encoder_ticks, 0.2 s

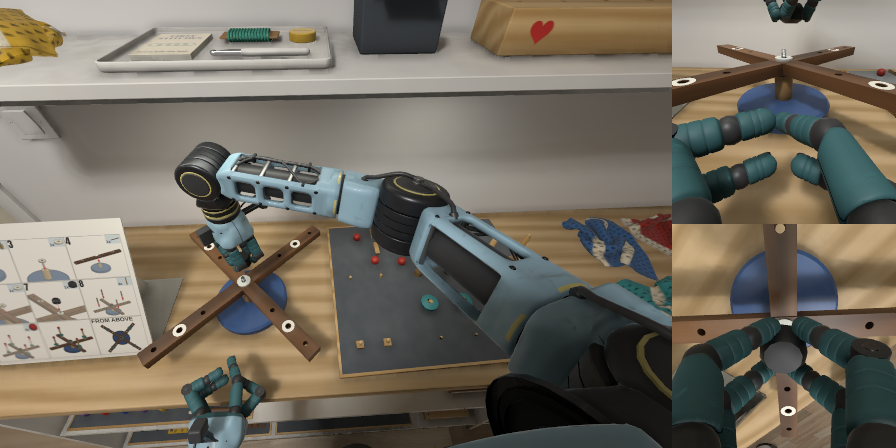R joints 77 6 -76 67 73 -96 -143, 525 3 159, 0 0 -100, -93 -36 0, 7, tips 19 -10 129, 19 13 130, -19 9 129, -19 -13 131. L joints -47 5 -19 118 -11 15 90, 360 74 79, 94 -35 -4, -35 -94 0, 0, tips 1 0 132, 19 -13 105, -19 -13 106, -19 13 105. Torso joints 724. Base. Head -24 46. Camera 126 -32 626, 64 -28 -72, -41 -91 0
2922,2122,1183,2810,2876,955,416,7,19,-10,129,19,13,130,-19,9,129,-19,-13,131,1517,2107,1832,3393,1921,2224,3075,0,1,0,132,19,-13,105,-19,-13,106,-19,13,105,724,0,0,2048,1774,2569

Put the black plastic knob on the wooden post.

2924,2102,1181,2803,2876,958,403,0,19,-5,127,19,0,124,-19,-1,124,-19,2,124,1517,2107,1832,3393,1921,2223,3075,0,1,-1,132,19,-13,105,-19,-13,106,-19,13,106,724,0,0,2048,1775,2569
